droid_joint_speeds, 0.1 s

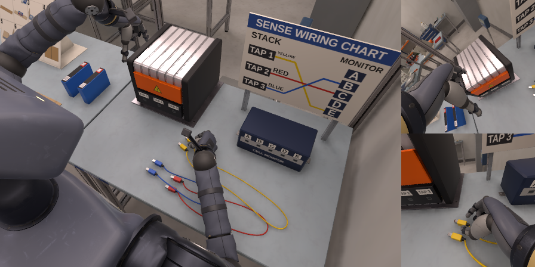R joints 12 12 -36 102 5 -51 71, 533 13 880, 18 66 -73, 97 -26 0, 13, tips 15 27 124, 16 66 125, 6 44 74, -10 40 66, -21 39 60. L joints 79 48 -52 108 61 -97 47, 565 232 1200, 0 0 -100, -100 0 0, 72, tips 15 12 123, 16 -105 124, 6 -44 75, -10 -40 66, -22 -39 60. Torso joints 769. Base. Camera 35 -267 1692, 53 27 -80, 46 -89 1

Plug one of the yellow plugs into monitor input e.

[0.04, 0.02, -0.11, -0.15, -0.06, 0.14, 0.13, 0.86, 0.000, 0.000, 0.000, 0.000, 0.000, 0.000, 0.000, 0.000, 0.000, 0.000, 0.000, 0.000, 0.000, 0.000, 0.000, 0.01, 0.00, 0.00, -0.01, 0.01, -0.01, 0.00, 0.25, 0.000, 0.000, 0.000, 0.000, 0.000, 0.000, 0.000, 0.000, 0.000, 0.000, 0.000, 0.000, 0.000, 0.000, 0.000, -0.005, 0.000, 0.000, 0.00]
